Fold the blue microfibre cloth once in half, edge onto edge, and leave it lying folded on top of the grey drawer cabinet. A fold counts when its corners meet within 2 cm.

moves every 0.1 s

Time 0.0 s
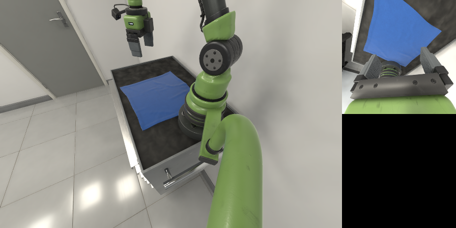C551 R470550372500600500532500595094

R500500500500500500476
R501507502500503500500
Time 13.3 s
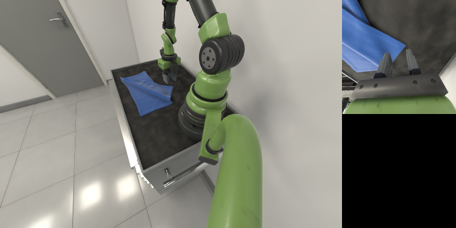C551 R497589376502600496585501553035

hold
R503502499
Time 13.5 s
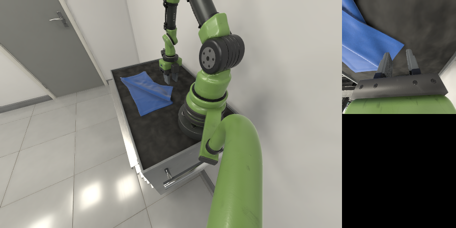C551 R498590376502600495585501553035

hold
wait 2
R502511502500499500500
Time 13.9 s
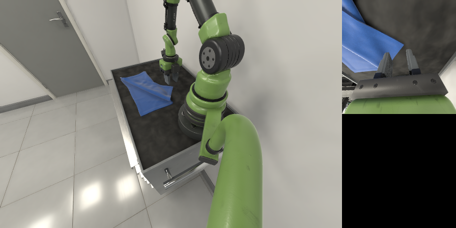C551 R498590376502600495585500553035

R503522503
R502527503
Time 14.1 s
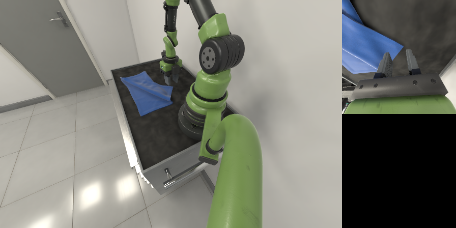C551 R499593376502600495585500553035

R501524501
R500518501
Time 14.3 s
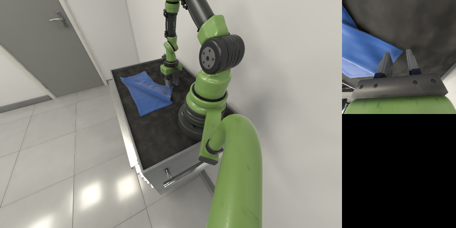C551 R499597376502600495585500553035

R500513500
R500508500
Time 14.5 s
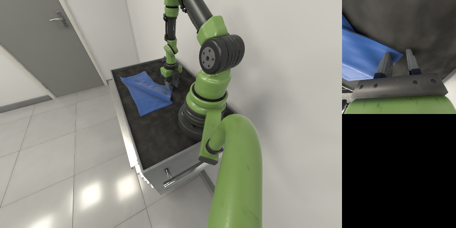C551 R499599377502600495585500553035

R500505500
R498503499
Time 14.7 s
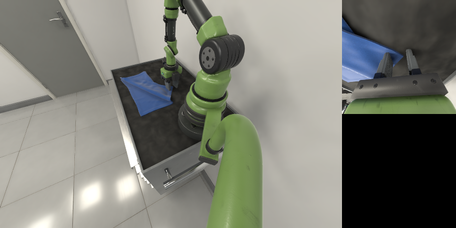C551 R499600376502600495585501553035

R496503497500500500487
R495502496
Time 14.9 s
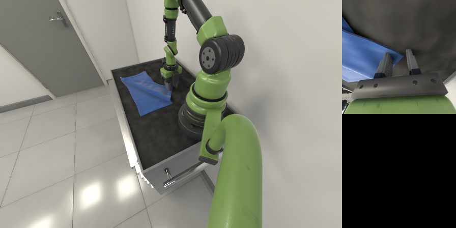C551 R499600376502600495585501553027

R494502496500500500483
R494502496
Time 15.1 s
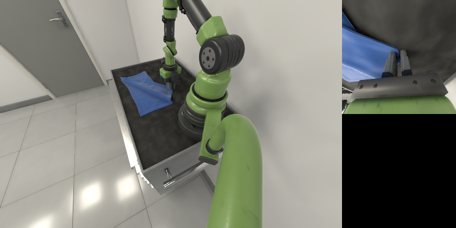C551 R498600376502600495585501553009

R495502496500500499495
R496502496500500499495
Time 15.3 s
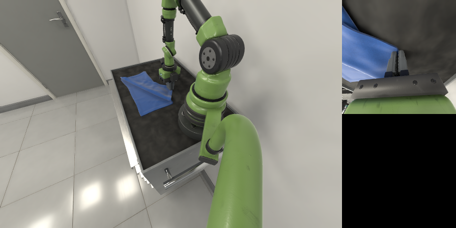C551 R497600375502600496585501553004

R497502497
hold
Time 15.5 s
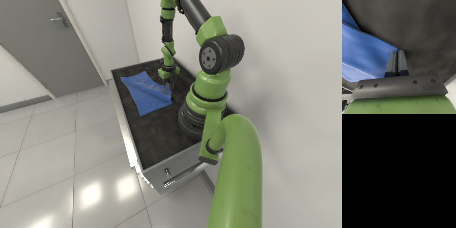C551 R496600375503600496585500553004

hold
R499502499499500500490
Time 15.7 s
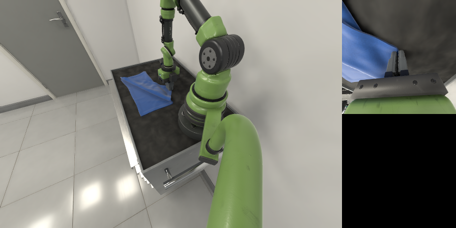C551 R496600375503600496585500553004

hold
hold
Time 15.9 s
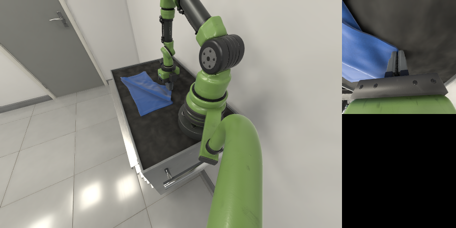C551 R496600375502600495585500553003

hold
hold
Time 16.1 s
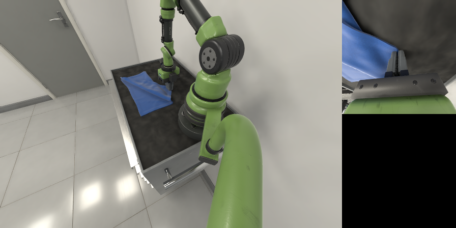C551 R496600375502600495585500553003

R498493498501497499500
R495482494502495498500
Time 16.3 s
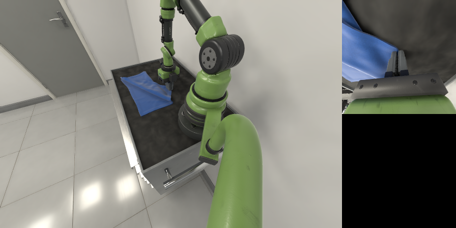C551 R496600374503600495584500554003

R489468487503491495500
R483457479503488493500
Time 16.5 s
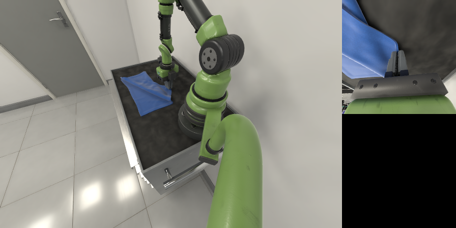C551 R494595373505600497582498557003

R478454471504486492500
R474457465504485491500
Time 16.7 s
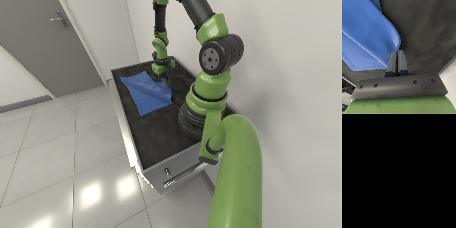C551 R491588369509600500577493563003

R471463459504484491500
R469469454505484490500
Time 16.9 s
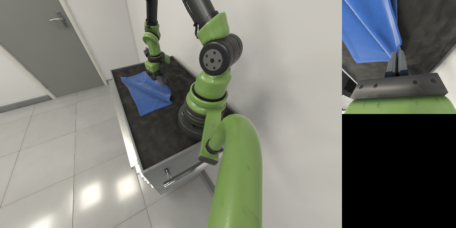C551 R486581363514599504571487569003

R467477451505484491500
R466485449506484491500
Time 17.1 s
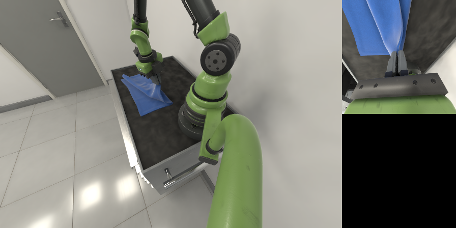C551 R481577355519598508564481575003

R466498447506484492500
R467509448506485493500
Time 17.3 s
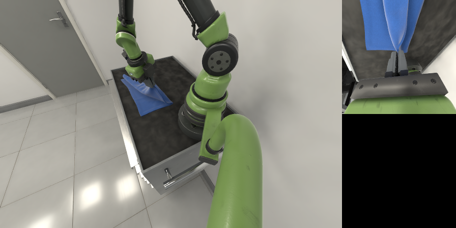C551 R475575347523596514556475579003

R473520454505486495500
R479526463504488496500
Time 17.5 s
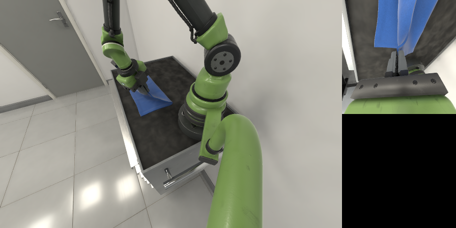C551 R470578339525595520548470582003

R486526473503490496500
R491523482502492497500
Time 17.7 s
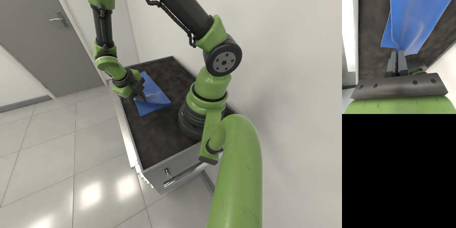C551 R467582334526594523543467584003

R495517489
R497511493501497499500
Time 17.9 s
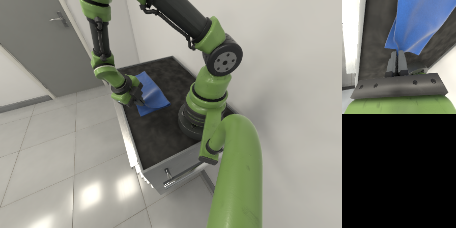C551 R466586332527593525539466586003

R498506496
hold
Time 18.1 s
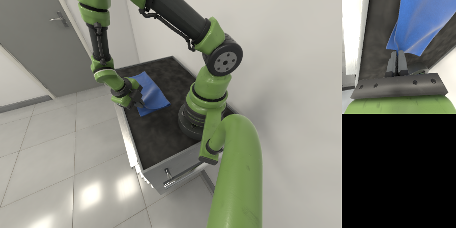C551 R466587331527593526538465586003

hold
hold
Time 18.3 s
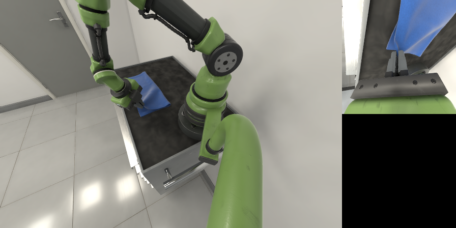C551 R466587331527593526538465586003

R499504497500499500500
R497509495
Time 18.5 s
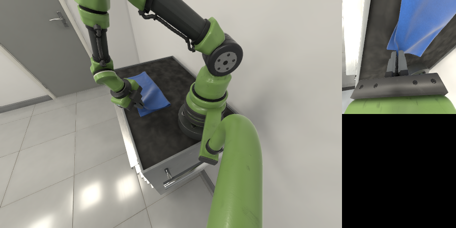C551 R466588330527593526538465586003

R496517493
R496522493500500501500
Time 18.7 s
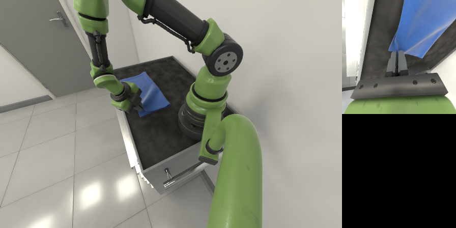C551 R465590329527593526537465586003

R497522495
R498520497
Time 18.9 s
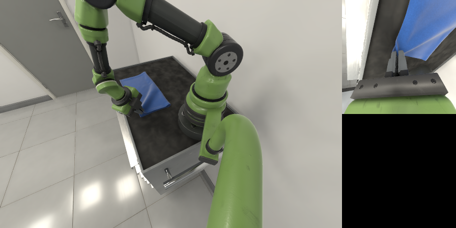C551 R464594328526593526538465586003

R499514499
R500510499
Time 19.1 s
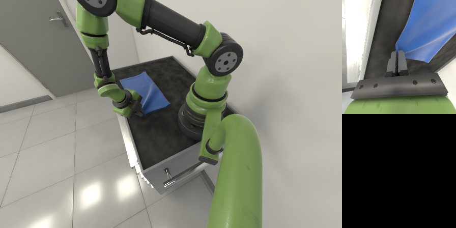C551 R464597328526593526538465586003

hold
hold
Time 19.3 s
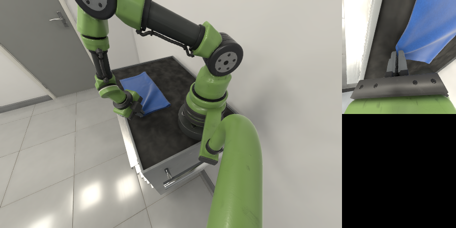C551 R464597328526593526538466586003

hold
hold
R500498500500500500513
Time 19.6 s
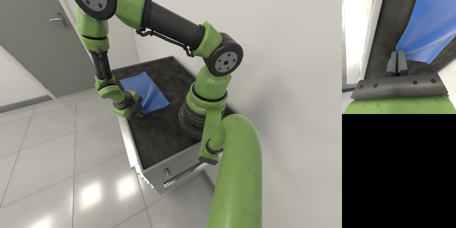C551 R464597328526593526538466586003

R500496500500500500527
R498492499
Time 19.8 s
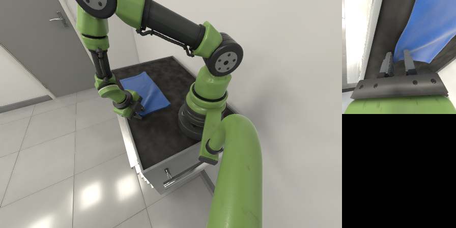C551 R464597328526593526538466586030

R497487498
R498480499499500500500
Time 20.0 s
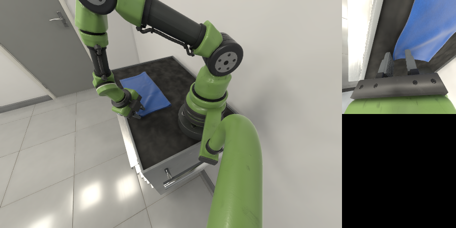C551 R464595328526593526538466586030

R501472503498500501500
R508461513495500502500
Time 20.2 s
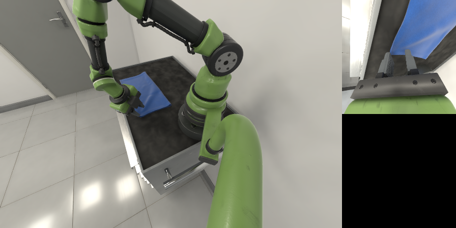C551 R464590328525594525538467586030

R514454524493501502500
R520453535492501502500
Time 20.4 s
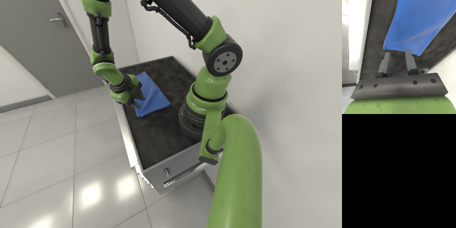C551 R466582332524595520539472588030

R525458543492501502500
R526466544492501502500
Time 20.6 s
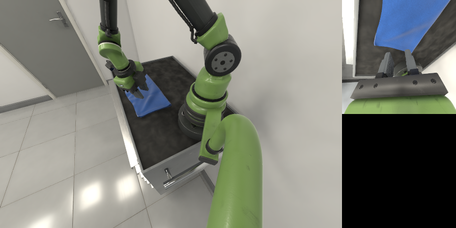C551 R470575339522596515540477589030

R525474542493501503500
R520482534494500503500
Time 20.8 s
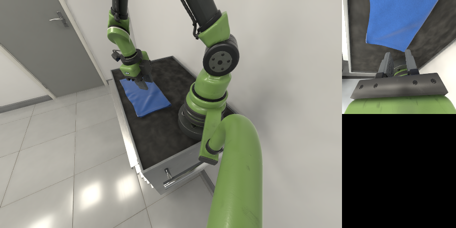C551 R474571346521597511541481589030

R515488525496500502500
R509494515
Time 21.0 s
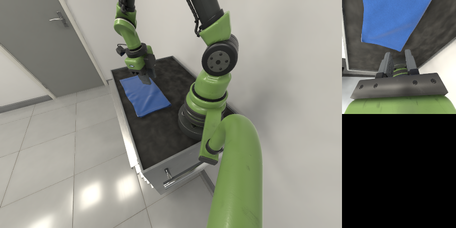C551 R477569350519598508541484590030

hold
R502499503
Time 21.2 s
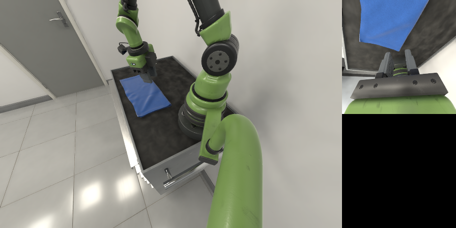C551 R477569351519598508541484590030

hold
hold
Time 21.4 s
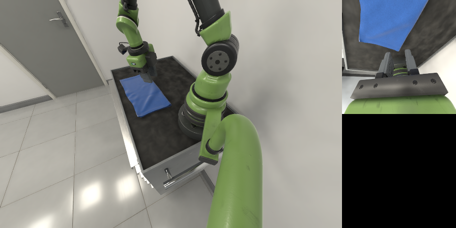C551 R477569351519598508541484590030

hold
hold
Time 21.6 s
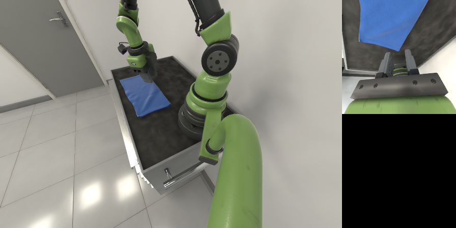C551 R477569351519598508541484590030

hold
hold
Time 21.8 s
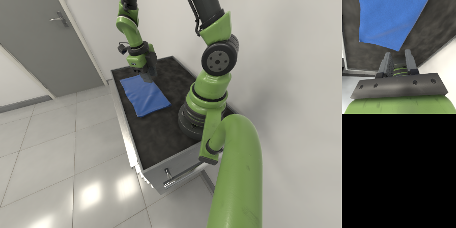C551 R477569351519598508541484590030

hold
hold
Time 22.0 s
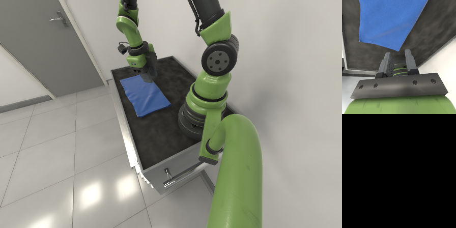C551 R477569351519598508541484590030

done
